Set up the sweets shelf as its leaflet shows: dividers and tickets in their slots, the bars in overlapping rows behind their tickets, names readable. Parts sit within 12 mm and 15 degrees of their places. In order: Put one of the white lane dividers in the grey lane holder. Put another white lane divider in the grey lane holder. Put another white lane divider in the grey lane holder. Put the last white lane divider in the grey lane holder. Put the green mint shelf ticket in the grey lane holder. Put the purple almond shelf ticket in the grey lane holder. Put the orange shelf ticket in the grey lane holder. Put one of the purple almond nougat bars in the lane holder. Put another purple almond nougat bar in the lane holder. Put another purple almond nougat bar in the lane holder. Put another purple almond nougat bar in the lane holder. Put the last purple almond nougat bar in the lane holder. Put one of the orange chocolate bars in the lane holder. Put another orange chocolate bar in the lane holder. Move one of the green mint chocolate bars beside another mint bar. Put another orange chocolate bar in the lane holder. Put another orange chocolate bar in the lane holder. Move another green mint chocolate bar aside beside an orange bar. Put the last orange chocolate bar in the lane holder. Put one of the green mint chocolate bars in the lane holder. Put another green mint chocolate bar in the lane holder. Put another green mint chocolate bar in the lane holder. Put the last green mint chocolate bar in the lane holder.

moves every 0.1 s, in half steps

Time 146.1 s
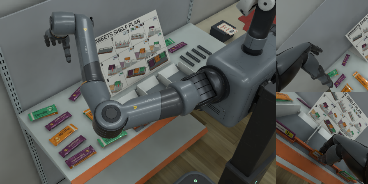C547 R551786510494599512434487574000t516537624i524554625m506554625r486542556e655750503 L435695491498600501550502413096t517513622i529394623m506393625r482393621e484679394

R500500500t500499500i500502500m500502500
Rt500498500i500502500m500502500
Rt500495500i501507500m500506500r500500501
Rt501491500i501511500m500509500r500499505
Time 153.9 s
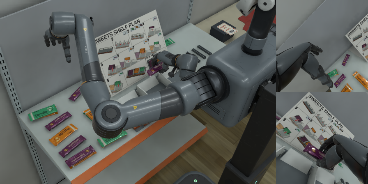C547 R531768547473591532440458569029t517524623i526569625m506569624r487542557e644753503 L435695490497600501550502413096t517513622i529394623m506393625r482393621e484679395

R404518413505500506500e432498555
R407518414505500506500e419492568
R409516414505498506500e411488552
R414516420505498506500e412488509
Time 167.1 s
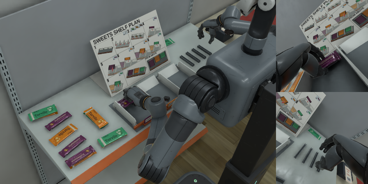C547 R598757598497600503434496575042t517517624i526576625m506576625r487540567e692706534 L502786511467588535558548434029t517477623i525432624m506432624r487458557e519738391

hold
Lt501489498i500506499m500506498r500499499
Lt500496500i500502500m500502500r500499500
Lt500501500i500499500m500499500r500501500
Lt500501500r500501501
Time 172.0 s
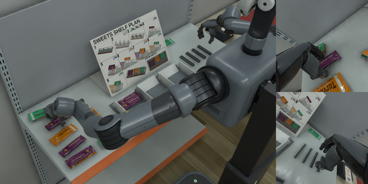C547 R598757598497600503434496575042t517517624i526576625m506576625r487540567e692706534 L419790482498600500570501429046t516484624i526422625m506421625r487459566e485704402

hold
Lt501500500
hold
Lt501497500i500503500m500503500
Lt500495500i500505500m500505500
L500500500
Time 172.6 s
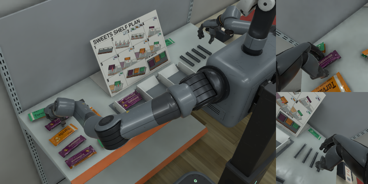C547 R599757598497600503434496575042t517517624i526576625m506576625r487540567e692706534 L419791482498600500570501429043t517484624i526424625m506424625r487459566e485704402

Lt500495500i500505500m500505500
Lt500496500i500505500m500505500
Lt500496500i500505500m500505500
Lt500496500i500505500m500505500
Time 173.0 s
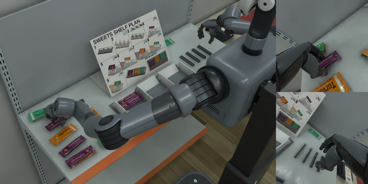C547 R599757598497600503434496575042t517517624i526576625m506576625r487540567e692706534 L419791482498600500570501429033t516479624i526430625m506430625r487459566e485704402

Lt501500500i500505500m500505500
Lt501496499i500501499m500501499
Lt501489498i500503499m500503498r500500498
Lt501482496i500505498m500505497r500500497
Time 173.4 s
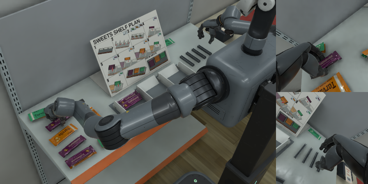C547 R599757598497600503434496575042t517517624i526576625m506576625r487540567e692706534 L419791482498600500570501429031t517479623i525431624m506432624r487459566e485704402

Li499507499m500506498
Li499508498m500507498r500500497
Lm500508498r500500497
L500496500
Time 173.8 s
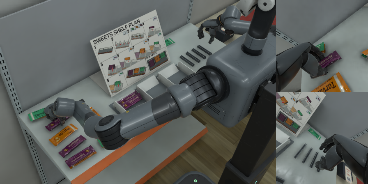C547 R599757598497600503434496575042t517517624i526576625m506576625r487540567e692706534 L419791482498600500570501429029t516477623i525432624m506432624r487459562e485704402

L500478500r500500497
L500456500
L504430499
L515416503503500503500r500499498
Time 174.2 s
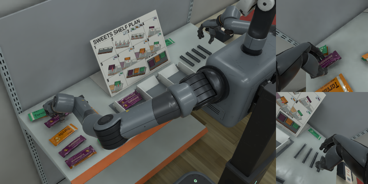C547 R598757598497600503434496575042t517517624i526576625m506576625r487540567e692706534 L419782482498600500570502429029t516477623i525432624m506432624r487459559e484699399

L553428514508502507500
L593452525512502511500
L616472532514504511500r500499499
L628486538516504513500
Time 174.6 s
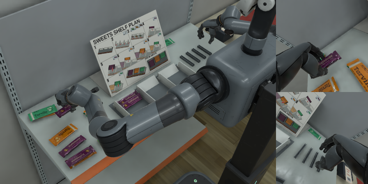C547 R598757598497600503434496575042t517517624i526576625m506576625r487540567e692706534 L432771485491599506569511428029t516477623i525432624m506432624r487458557e489694388

L635494540517504515500
L639498542517504515500
L637502536517504515500e548572479
L633506531517504515500e553576486
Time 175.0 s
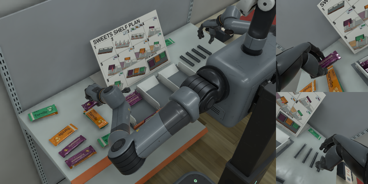C547 R598757598497600503434496575042t517517624i526576625m506576625r487540567e692706534 L465770495479596520564529429029t516477623i525432624m506432624r486458557e498708381

L632510532516504513500e559584496
L631512538516504513500e563588508
L624512536514504514500e563578514
L610512527513502513500e557564513
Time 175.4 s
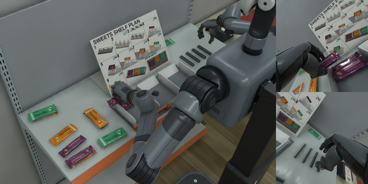C547 R598757598497600503434496575042t517517624i526576625m506576625r487540567e692706534 L489771502471591530559542431029t516477623i525432624m506432624r486458557e511725382

L580514520510502510500
L550514514509502508500
L522510508507502505500
L507506502
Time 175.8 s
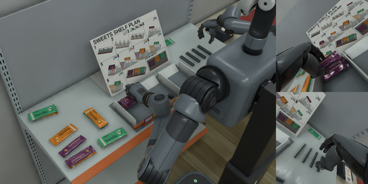C547 R599757598497600503434496575042t517517624i526576625m506576625r487540567e692706534 L504774506464585537554552434029t516477623i525432624m506432624r486458557e519733384

L500502500
hold
L500502500
L503518503499502498500
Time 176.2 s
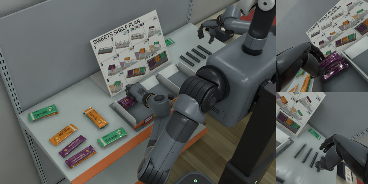C547 R599757598497600503434496575042t517517624i526576625m506576625r487540567e692706534 L504775506464586538554552434029t516477623i525432624m506432624r486458557e519733384

L505536506496502495500
L504544505
L505540503
L503532500
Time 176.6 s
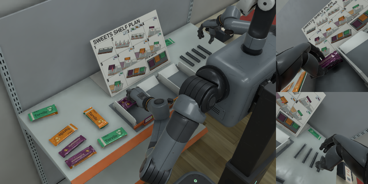C547 R598757598497600503434496575042t517517624i526576625m506576625r487540567e692706534 L505784507466587537555550433029t516477623i525432624m506432624r486458557e521735386

L502522499e499504506
L502510499e495500504
hold
hold
L500500500t501492499i500504499m500504499
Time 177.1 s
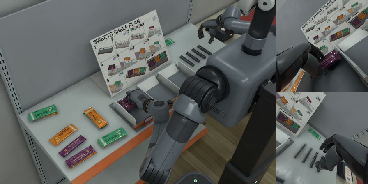C547 R598757598497600503434496575042t517517624i526576625m506576625r487540567e692706534 L505786507466587536555549433029t516477623i525432624m506432624r486458557e520736387

Lt500501500i500501500m500501500
L502500499i500499500m500499500
Lt500501500i500498500m500498500
L503502497t500501500i500497500m500497500
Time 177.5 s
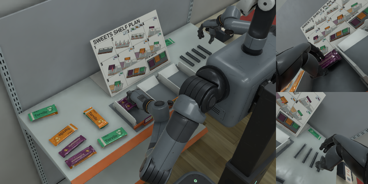C547 R599757598497600503434496575042t517517624i526576625m506576625r487540567e692706534 L506786507466587537555550433032t516480623i526431624m506431625r486458557e521736387

Lt500502500i500497500m500497500
L503500497t500504500i500495500m500495500r500501504
L503500497t500502500r500501505
L503502497m500497500r500501505
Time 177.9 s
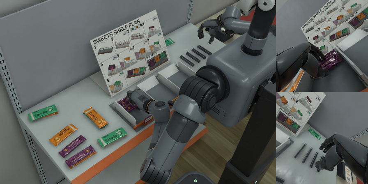C547 R599757598497600503434496575042t517517624i526576625m506576625r487540567e692706534 L506786506466587537555550433041t516483624i526425624m506426625r487459560e521736386

L503502495t501500500r500501505
Lr500501505
L503500497
hold
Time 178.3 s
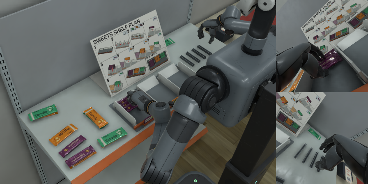C547 R599757598497600503434496575042t517517624i526576625m506576625r487540567e692706534 L507787506466587537555550433042t517483623i526425624m506424625r487460566e521735386

L502500499
hold
hold
L507478492t500502500i500497500m500497500
L513456484
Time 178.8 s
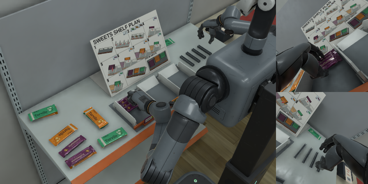C547 R598757598497600503434496575042t517517624i526576625m506576625r487540567e692706534 L507786505466587536555549433042t517483623i526425624m506424625r487460566e522735385

L510442484499498498500
L498440481e486474480
L471456461493500495500
L445476439489502493500
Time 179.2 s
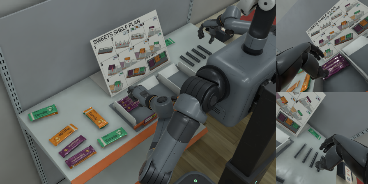C547 R599757598497600503434496575042t517517624i526576625m506576625r487540567e692706534 L506773499468588534556547432046t517484623i526422624m506421625r487460566e519728379

L430490423487502490500
L422496414486500489500e460384445
L418498409486500489500e463372458
L417500410486500489500e474372467
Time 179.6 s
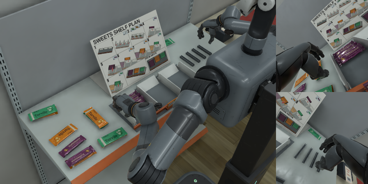C547 R598757598497600503434496575042t517517624i526576625m506576625r487540567e692706534 L490772481476594525559535427046t517484623i526422624m506421625r487460566e511703367

L414502413486500489500e484380477
L413502411486500489500e490394490
Re500500500 L414498407486500489500e504412489
Re502500499 L419494403486500489500e514430489
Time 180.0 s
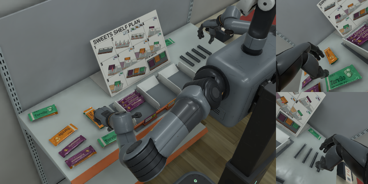C547 R598757598497600503434496575042t517517624i526576625m506576625r487540567e692706534 L472772461485598515561521423046t517484623i526422624m506421625r487460566e509680364

L422496404487500490500e514442491
L423500408487500490500
L425510417487500490500
L433520431488500492500
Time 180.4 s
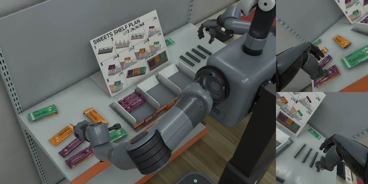C547 R599757598497600503434496575042t517517624i526576625m506576625r487540567e692706534 L458772443493599507562510422046t517484623i526422624m506421625r487460566e510671364

L455530457489500493500
L478536479492500496500
L492524493
hold
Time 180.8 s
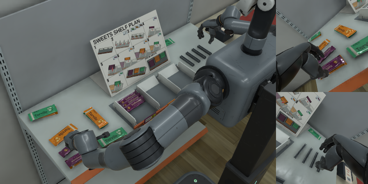C547 R598757598497600503434496575042t517517624i526576625m506576625r487540567e692706534 L449778434497600501562502421046t517484623i526422624m506421625r487460566e506672366

L502500499
hold
L500504500
L502526499
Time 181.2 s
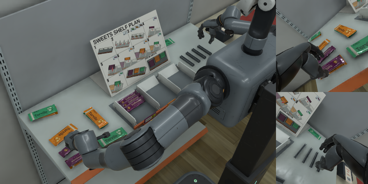C547 R599757598497600503434496575042t517517624i526576625m506576625r487540567e692706534 L450779434497600500562502421046t517484623i526422624m506421625r487460566e506673366

L502546499499500498500
L501548502
L500536500
L502520499
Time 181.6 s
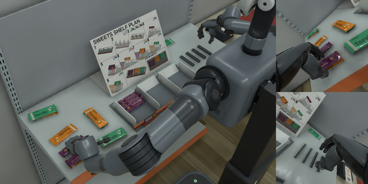C547 R598757598497600503434496575042t517517624i526576625m506576625r487540567e692706534 L450788434498600500562501421046t517484623i526422624m506421625r487460566e505681367

hold
hold
hold
Lt500496500i500502500m500503500
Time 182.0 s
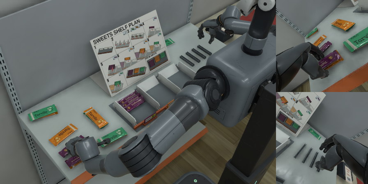C547 R599757598497600503434496575042t517517624i526576625m506576625r487540567e692706534 L450789434498600500562501421046t517484623i526422624m506421625r487460566e505682367

L498500501t500494500i500505500m500505500
Lm500505500
L498498501t500496500i500504500m500505500
Lt500496500i500504500m500505500
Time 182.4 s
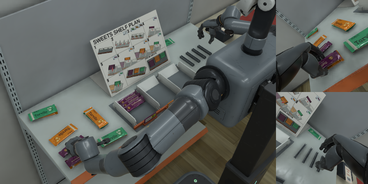C547 R598757598497600503434496575042t517517624i526576625m506576625r487540567e692706534 L449788434498600500562501421034t517478624i526427624m506428625r487460566e505681367

Li500504500m500506500
Lt500496500i500504500m500506500
Lt500500499i500499500m500501499
Lt500494499i500502500m500503499
Lt501487497i500504499m500505498r500500497
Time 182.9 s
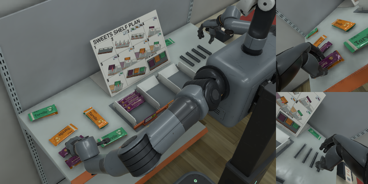C547 R598757598497600503434496575042t517517624i526576625m506576625r487540567e692706534 L450788434498600500562501421032t517478623i526429625m506430625r487460566e505681367

Lt501483496i499507498m500508497
Lr500500497
Lt501485497i499508499m500509497r500500497
Lr500500497
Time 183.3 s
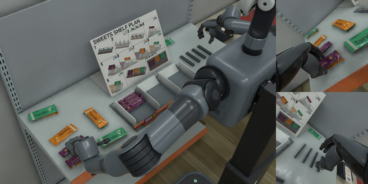C547 R598757598497600503434496575042t517517624i526576625m506576625r487540567e692706534 L450788434498600500562501421029t517476623i526430624m506431625r487460563e505681367

Lr500500497
Lr500500497
L502496499
L500478500r500499498
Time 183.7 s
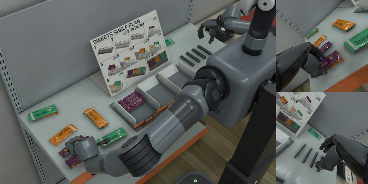C547 R598757598497600503434496575042t517517624i526576625m506576625r487540567e692706534 L450788434498600500562501421029t517476623i526431625m506431625r487460559e505681367

L498458501
L503438503500504500500
L510426510503512500500r500499499
L526438525505534503500e520476486
